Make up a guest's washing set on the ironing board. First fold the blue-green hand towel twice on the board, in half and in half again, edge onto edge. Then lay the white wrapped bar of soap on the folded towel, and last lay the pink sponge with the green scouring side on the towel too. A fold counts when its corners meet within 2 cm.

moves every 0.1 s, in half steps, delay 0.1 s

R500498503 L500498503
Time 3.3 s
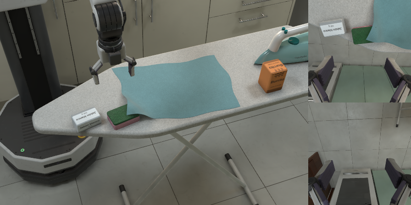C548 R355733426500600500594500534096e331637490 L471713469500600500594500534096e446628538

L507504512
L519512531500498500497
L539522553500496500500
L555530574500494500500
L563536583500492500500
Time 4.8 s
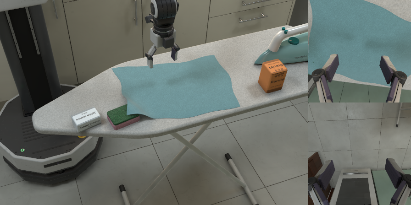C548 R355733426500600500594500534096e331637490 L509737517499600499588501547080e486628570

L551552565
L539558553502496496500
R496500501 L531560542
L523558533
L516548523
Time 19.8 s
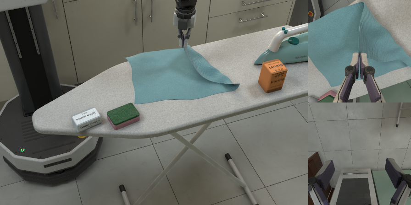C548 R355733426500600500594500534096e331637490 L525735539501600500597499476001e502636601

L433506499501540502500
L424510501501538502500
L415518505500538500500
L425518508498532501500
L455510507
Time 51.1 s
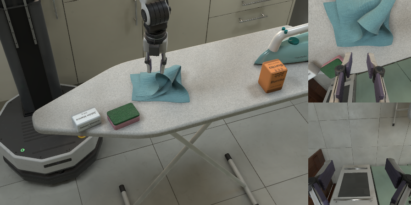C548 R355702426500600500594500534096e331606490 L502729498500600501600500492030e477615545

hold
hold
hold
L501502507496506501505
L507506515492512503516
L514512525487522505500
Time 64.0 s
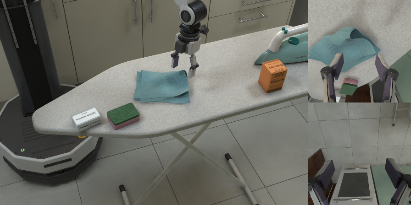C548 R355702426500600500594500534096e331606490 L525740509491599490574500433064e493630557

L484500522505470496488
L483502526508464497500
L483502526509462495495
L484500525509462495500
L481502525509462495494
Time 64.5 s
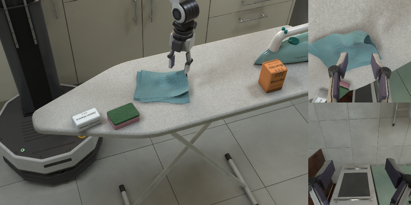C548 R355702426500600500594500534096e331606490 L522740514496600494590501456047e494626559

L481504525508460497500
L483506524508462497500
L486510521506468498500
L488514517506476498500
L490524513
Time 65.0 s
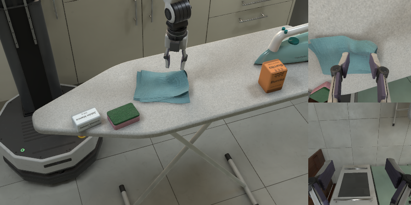C548 R355702426500600500594500534096e331606490 L519743519500600499599500485041e493624559

L492532509502496499497
L494538505
L495538504
L497534502
L497526502
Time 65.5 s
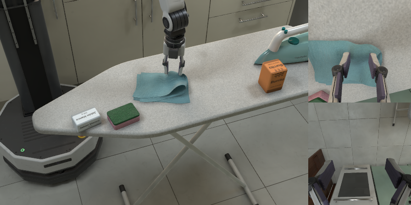C548 R355702426500600500594500534096e331606490 L518752520500600500599500489038e492630556

L497522502
L497520502
hold
hold
hold
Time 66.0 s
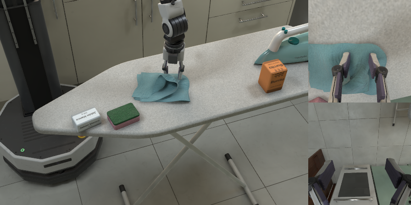C548 R355702426500600500594500534096e331606490 L518756520500600500599500489038e492635554

L497498502
hold
hold
hold
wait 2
L500496503501496512500
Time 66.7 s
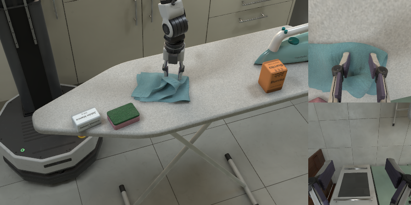C548 R355702426500600500594500534096e331606490 L518757520500600500599500489038e492635554

L500494500503490523504
L498494497500482526500
L496492495499474521506
L495494494499466511500
L494496492501462504504
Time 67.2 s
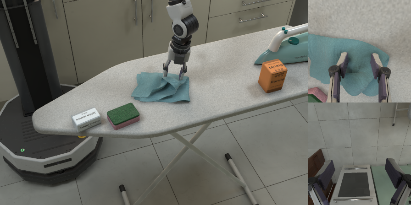C548 R355702426500600500594500534096e331606490 L518756520484599499599516502046e493638555

L494496492500460500500
L494496492500460500503
L495496491500458500500
L497498490500458500503
L498498491500458500500
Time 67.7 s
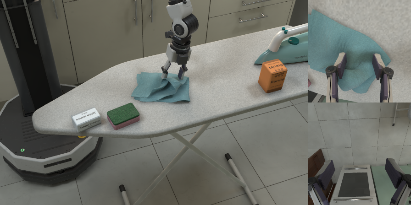C548 R355702426500600500594500534096e331606490 L517756517484599494592517536055e493638555

L498498491499460498503
L500498490499460498500
L500498490500460500504
L503498490500460500500
L503498490500460500500
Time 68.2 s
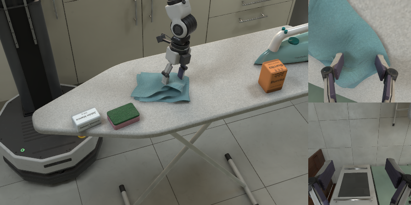C548 R355702426500600500594500534096e331606490 L518756514487599489574516565063e493638555

L505498491500460500503
L505498491500458500506
L505498491500458500500
L505498491499460498500
L507498492499460498500
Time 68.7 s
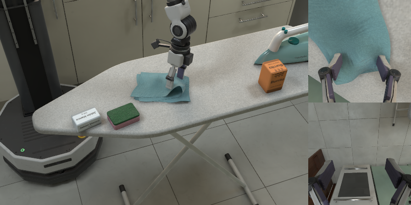C548 R355702426500600500594500534096e331606490 L520756511492599486547516587069e493638554

L508498494500460500504
L509498495500462500500
L510498497500464500500
L509498498499468498500
L506498498499474498500
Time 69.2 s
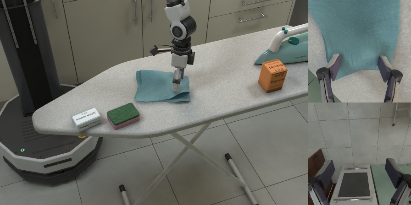C548 R355702426500600500594500534096e331606490 L522757510497599484517516597073e492639554

L502498499500484500500
L500498500500492500503
L498496501500498500503
hold
L497496502502500499497
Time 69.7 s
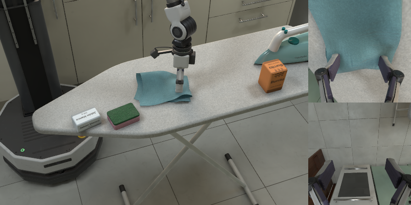C548 R355702426500600500594500534096e331606490 L523757509498599484507517598076e492639553

hold
hold
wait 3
L498498501
hold
hold
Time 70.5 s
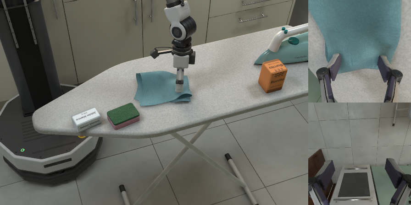C548 R355702426500600500594500534096e331606490 L523757509499599484507516598073e492639553

L497496500
hold
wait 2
L497478502
L496460501500500500496
L486446498502500499500
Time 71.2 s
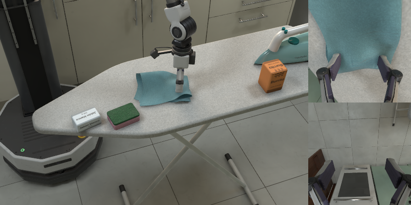C548 R355702426500600500594500534096e331606490 L523756509499599484507516598073e492638553

L471448492507498499489
L447456481516494500500
L427466471522490498487
L415478470522492498500
L413488469517494499489
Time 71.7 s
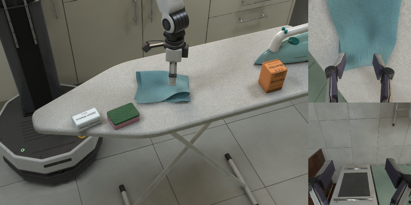C548 R355702427500600500594500534096e331606490 L515745505500600492504508600047e487628550

L415502473
L419510475503498500495
L434514481
L448512485
L471508492
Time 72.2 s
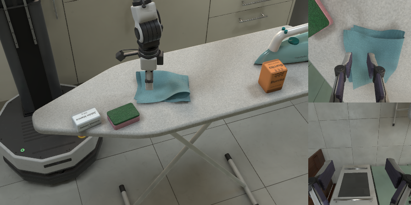C548 R355702426500600500594500534096e331606490 L495746498501600500501500600030e474626538

L487502500
hold
hold
hold
hold
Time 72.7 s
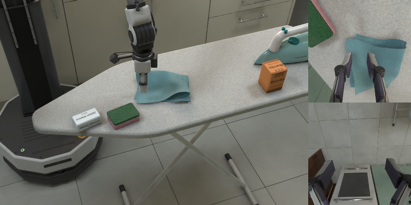C548 R355702426500600500594500534096e331606490 L492747497500600500501500600030e471627537

hold
L500498503
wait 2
L498498501
hold
L497500505500496500504
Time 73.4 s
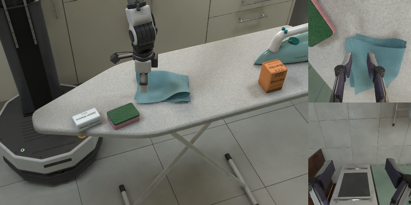C548 R355702426500600500594500534096e331606490 L492747497500600500501500600030e472627537

L491502512498490501500
L488506520497482500512
L481512528494472499500
L479516532494468499506
L482518529494468499500
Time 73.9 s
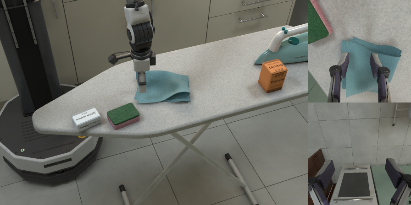C548 R355702426500600500594500534096e331606490 L490749501500600498486502599047e472626537

L489522521497478500500
L493530513499488498500
L495534507
L495528504500500500500
L497516502
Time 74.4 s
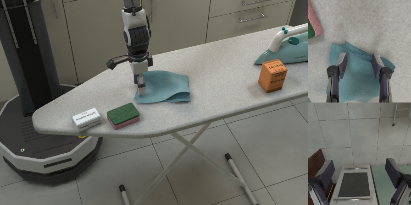C548 R355702426500600500594500534096e331606490 L488756504501600496473504596050e473629537

L497506505
L495500509500504500500
L493498513500506500500
L490496516500506500500
L489496519499506498500
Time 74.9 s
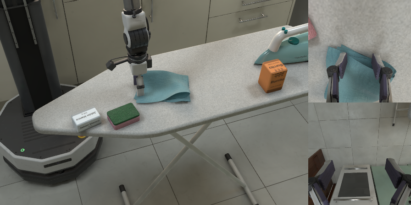C548 R355702426500600500594500534096e331606490 L487758506501600496476504597050e473631537

L489496519500506500500
L491498517500508500500
L491498515500506500500
L495496509
L497488505
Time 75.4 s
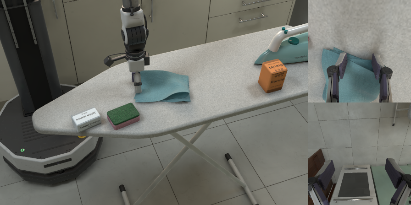C548 R355702426500600500594500534096e331606490 L485758509501600496481504598050e473629537

L498478504
L498462504
L498446501
L497448502
hold
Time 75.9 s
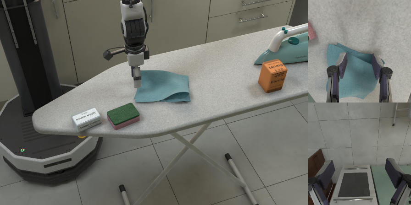C548 R355702426500600500594500534096e331606490 L485750509501600495481505598050e474623539

L498490504
hold
hold
L503504495500494500500
L509510488500486500495
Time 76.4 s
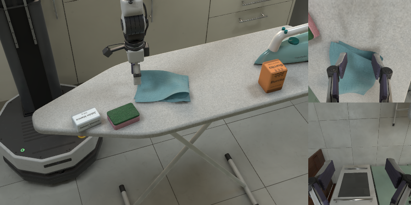C548 R355702426500600500594500534096e331606490 L485748509501600496481504598050e474620540

L512518483500478500500
L512522480499476498500
L509530485499484498500
L504534492
L500530500
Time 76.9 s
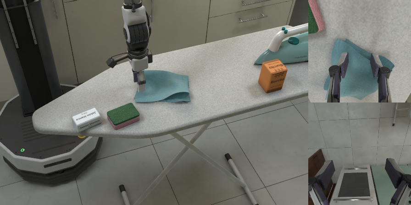C548 R355702426500600500594500534096e331606490 L488754505501600496467504594045e473627538

L498522501
L498510504
L497502505
L495500509
L491500512498502501500
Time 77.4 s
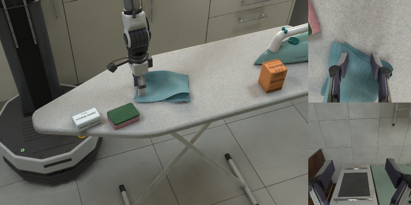C548 R355702426500600500594500534096e331606490 L488758505502600496467505594045e473631536

L491500515497504500500
L488500517
L486500518499504498500
L486498518
L488498517500504500500
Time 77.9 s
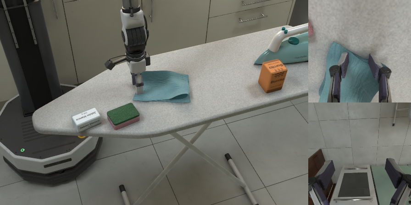C548 R355702426500600500594500534096e331606490 L485758508502600494470506595044e473630537

L490498516498504501500
hold
L496498508
hold
hold
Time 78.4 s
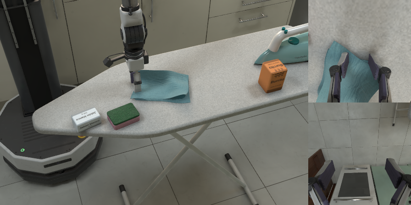C548 R355702426500600500594500534096e331606490 L484758510501600494472506596044e473629538

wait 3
L501500504500494500500
L501500504502486499500
L502498506502482499500
L501498504500484500500
L501496504499488498500
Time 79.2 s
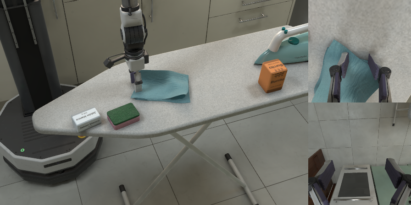C548 R355702426500600500594500534096e331606490 L484758510502600495465506593044e473629537

L500494503
L500484503
L498472504
L498458504
L498448501500502500500
